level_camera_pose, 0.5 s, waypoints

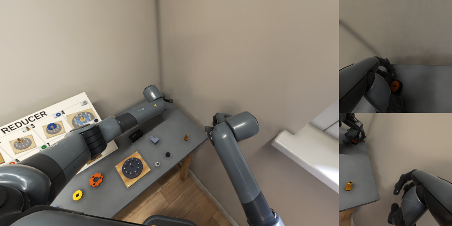R 205 544 349, 0 100 0, 14 0 99, 9, tips 18 29 107, 26 64 109, 6 44 75, -13 41 67. L -54 671 611, 0 100 0, -9 0 -100, 28, tips 17 -16 108, 27 -77 109, 6 -44 75, -13 -40 67. Base. Camera 671, 0 77 64, 100 0 0
R551636337500600500514500599009t500500500i500500500m500500500r500500500 L487668403500600500491500400028t500500500i500500500m500500500r500500500 B500500500

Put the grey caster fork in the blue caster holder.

Ri501500500 L487668403500600500491500400016t500493500i499510500 B500500499
